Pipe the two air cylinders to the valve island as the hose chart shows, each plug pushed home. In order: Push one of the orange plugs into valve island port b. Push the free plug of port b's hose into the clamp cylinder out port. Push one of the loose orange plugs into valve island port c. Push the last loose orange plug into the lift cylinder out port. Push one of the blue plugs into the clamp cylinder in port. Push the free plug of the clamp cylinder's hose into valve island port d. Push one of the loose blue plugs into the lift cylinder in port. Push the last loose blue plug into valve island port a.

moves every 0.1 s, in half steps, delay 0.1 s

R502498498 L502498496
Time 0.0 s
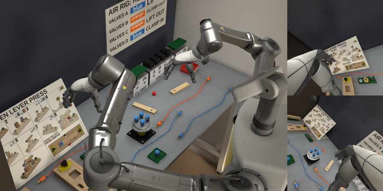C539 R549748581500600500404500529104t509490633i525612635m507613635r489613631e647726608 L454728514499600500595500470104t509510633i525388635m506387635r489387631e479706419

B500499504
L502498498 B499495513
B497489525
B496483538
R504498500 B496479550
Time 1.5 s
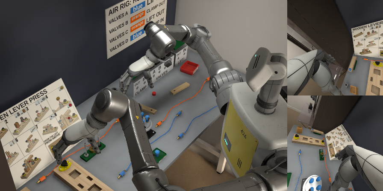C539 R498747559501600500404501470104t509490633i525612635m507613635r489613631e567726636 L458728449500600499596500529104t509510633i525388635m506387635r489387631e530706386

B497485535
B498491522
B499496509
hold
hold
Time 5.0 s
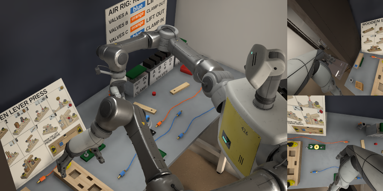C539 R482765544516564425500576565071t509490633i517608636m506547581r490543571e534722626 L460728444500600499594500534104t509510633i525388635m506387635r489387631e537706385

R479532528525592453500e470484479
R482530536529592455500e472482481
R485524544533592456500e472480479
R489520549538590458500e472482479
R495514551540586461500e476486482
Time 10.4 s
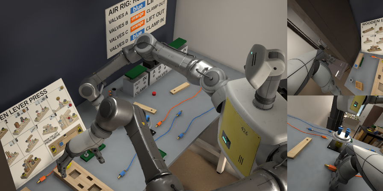C539 R479816582520596522575500434010t516531622i519567624m507547580r489543572e515726612 L460728444500600499594500534104t509510633i525388635m506387635r489387631e537706385

Rt501505500i500495500
Rt501505500i501495500
Rt501505500i500496500
Rt501504499i501495498m500500499r500500499
Rt501514494i502485491m500500497r500500497
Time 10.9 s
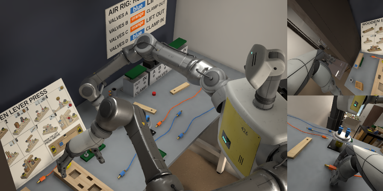C539 R479816582519596522575500434002t517537623i519563625m507547580r489543572e515726612 L460728444500600499594500534104t509510633i525388635m506387635r489387631e537706385

Rt502522490i505477485m500500496
R502484500t502521491i505479487r500500497
R502464500t502522491i505479487m500500497r500500497
R509440507t502523490i505478486m500500497r500500497e511464511
R520420520t502523490m500500497r500500497e522450520
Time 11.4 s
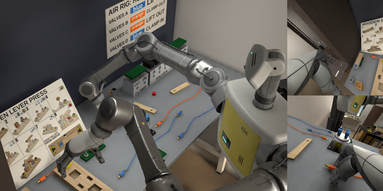C539 R479811582519596522575500434000t518538621i519561623m507547576r489543567e516722613 L460728444500600499594500534104t509510633i525388635m506387635r489387631e537706385

R530410535t502523491m500500497r500500497
R539412546t502522491m500500497r500501497
R549430559t502522491m500500497r500501497
R560456572t502522491m500500497
R569478581t502522491m500501497r500501498
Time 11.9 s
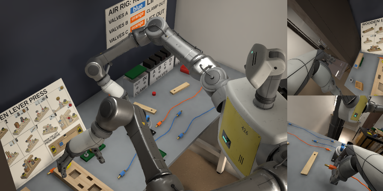C539 R489791594518596522575501434000t518538621i519561623m507547571r489544563e531706623 L460728444500600499594500534104t509510633i525388635m506387635r489387631e537706385

R572492585t502522491
R570496585t502522491i505479487r500501499
R570496585t502521491m500501499r500502499
R570496585t502521491
R572498587t502521491
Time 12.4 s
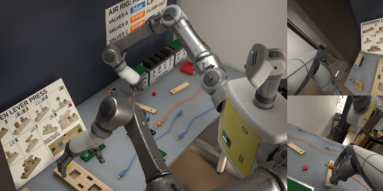C539 R509789620519596522575500434000t518538621i519561623m507548568r489546560e548696629 L460728444500600499594500534104t509510633i525388635m506387635r489387631e537706384

R572496587t502522491
R570496585t502522491i505478486
R569496583t502522491e535486504
R567496583t502522491e532488503
R567496583t502522491
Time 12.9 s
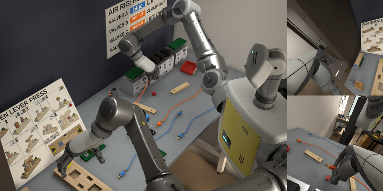C539 R528789643519596521575500434000t518538621i519561623m507549568r489547560e559689629 L460728444500600499594500534104t509510633i525388635m506387635r489387631e537706385

R570496585t502522491
R569498583t502522491
R570498585t502522491
R572498585t502522491
R572500585502496500500t502522491
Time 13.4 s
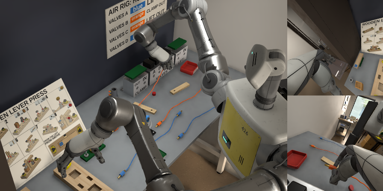C539 R544789664519596521575500434000t518538621i519561623m507549568r489547560e563686629 L460728444500600499594500534104t509510633i525388635m506387635r489387631e537706385

R571500577502486502500t502522491
R566502567502468502500t502522491
R553502543502454502500t502522491
R529504511502446502500t502522491e528476495
R510504485502444502500t502522491e533472492
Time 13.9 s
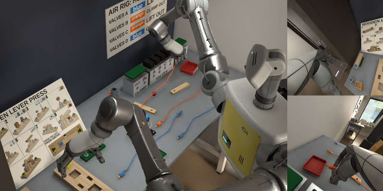C539 R561790681512596526589500455000t518538621i519561623m507549568r489547560e567683628 L460728444500600499594500534104t509510633i525388635m506387635r489387631e537706385

R497506468502442502500t502522491
R490504461502442502500t502522491
R485504457500444502500t502522491
R485504457500444502500t502522491
R487506457500444502500t502522491
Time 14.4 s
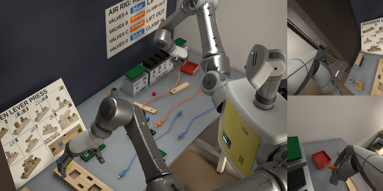C539 R557792672494596529599503513000t518538621i519561623m507549568r489547560e573674625 L460728444500600499594500534104t509510633i525388635m506387635r489387631e537706385

R488506459498444502500t502522491e517482492
R488506461498444502500t502521491e517486494
R486506461498444502500t501521491
R484508462498446502500t501522491
R481518474500452502500t502522491
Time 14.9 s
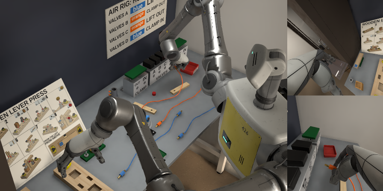C539 R552794662480596521582505557001t518538621i519561623m507549568r489547560e577669622 L460728444500600499594500534104t509510633i525388635m506387635r489387631e537706385

R477536492500462502500t502522491
R475546507500474500500t501522491
R477542513500484500500t501522491
R487526511t501522491
R496510504t501522491
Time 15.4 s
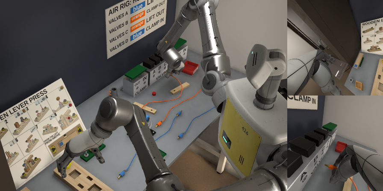C539 R545804662474596514563505577000t518538621i519561623m507549568r489547560e570676625 L460728444500600499594500534104t509510633i525388635m506387635r489387631e537706385

Rt501522491
R504496498t501522491
Rt501522491
Rt501522491
R496502504t501522491
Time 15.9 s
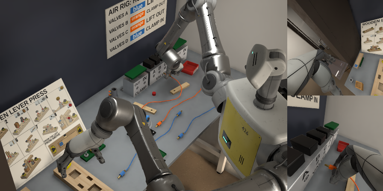C539 R545805662474596515563505577000t518538621i519561623m507549568r489547560e570676626 L460728444500600499594500534104t509510633i525388635m506387635r489387631e537706385

R489506511502502502500t501522491
R484506516502504502500t501521491
R482502516t501521491
R485498514t501522491
R489496509t501522491
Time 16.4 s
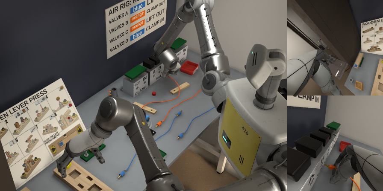C539 R541806666474595516565505576001t518538621i519561623m507549568r489547560e567679627 L460728444500600499594500534104t509510633i525388635m506387635r489387631e537706385

R491496507t501522491
R489498509t501522491
R487498509t501522491
Rt501522491
Rt502522491
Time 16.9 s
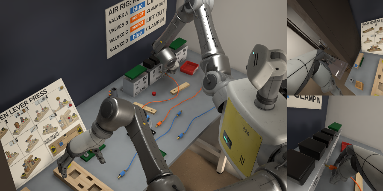C539 R540806667474595516565505576001t518538621i519561623m507549568r489547560e567679627 L460728444500600500594500534104t509510633i525388635m506387635r489387631e537706385

Rt502523490
Rt502523490
Rt502524489i505476484
R491500507t502525489
R492500505t502525489
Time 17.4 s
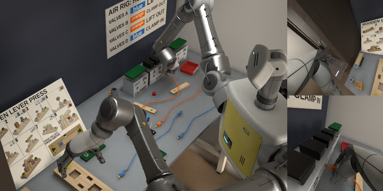C539 R540806667474595516565505576001t518538621i519561623m507549568r489547560e567679627 L460728444500600499594500534104t509510633i525388635m506387635r489387631e537706385

R494498503t502525489
R494498501t502525489i505476484
R498498502t502525489
Rt502525489
R500498502t502525489
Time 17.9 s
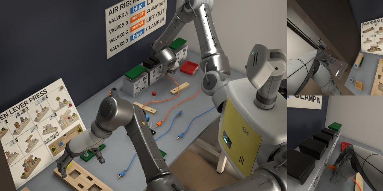C539 R540806667474595516565505576000t518538621i519561623m507549568r489547560e567679627 L460728444500600499594500534104t509510633i525388635m506387635r489387631e537706385

R502498500t502525489
R500500500t502525489
R500500498t502525489
R502498496t502525489
R500496496t502525489
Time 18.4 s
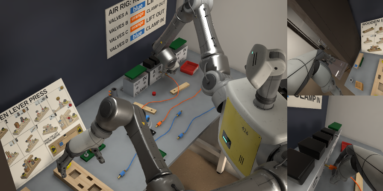C539 R540806667474595516565505576000t518538621i519561623m507549568r489547560e567679627 L460728444500600499594500534104t509510633i525388635m506387635r489387631e537706385

R502494496t502525489
R506494495t502525489
R504496498t502525489
R500498500t502525489
R498498502t502525489
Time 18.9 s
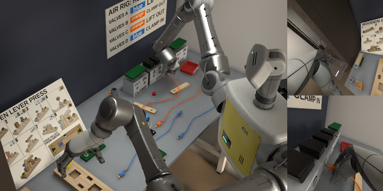C539 R540806666474595516565505576000t518538621i519561623m507549568r489547560e567678626 L460728444500600499594500534104t509510633i525388635m506387635r489387631e537706385

R498498502t502525489
R498498502t502525489
R500496502t502525489
R500496502t502525489
R500496502498500500500t502525489
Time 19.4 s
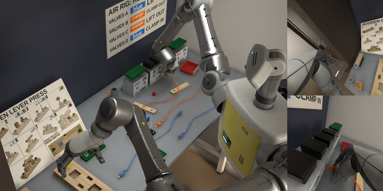C539 R539806667474595516565505576000t518538621i519561623m507549568r489547560e567679626 L460728444500600499594500534104t509510633i525388635m506387635r489387631e537706385

R498498504498500498500t502525489
R496498504497502494500t502525489
R496498502495502494500t503525489
R496498504495500494500t503525489
R496498504497500494500t502525489
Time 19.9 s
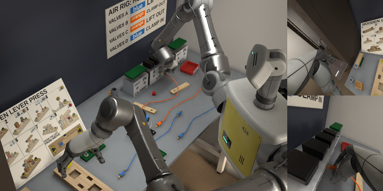C539 R539806667478597513566505575000t518538621i519561623m507549568r489547560e566679627 L460728444500600499594500534104t509510633i525388635m506387635r489387631e537706385

R496498504498500496500t502525489
R494498505498500496500t502525489
R496498504498502496500t502525489
R496500504498502496500t502525489
R495500507t502525489
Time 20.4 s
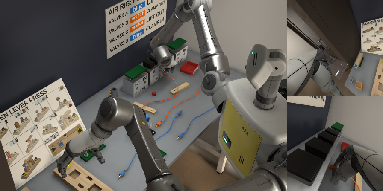C539 R538806668482598511566504575000t518538621i519561623m507549568r489547560e566680627 L460728444500600499594500534104t509510633i525388635m506387635r489387631e537706385

R495498507498500498500t502525489
R493500507498500496500t502525489
R493500507t502525489
R493500507t502525489
R493500507t502525489
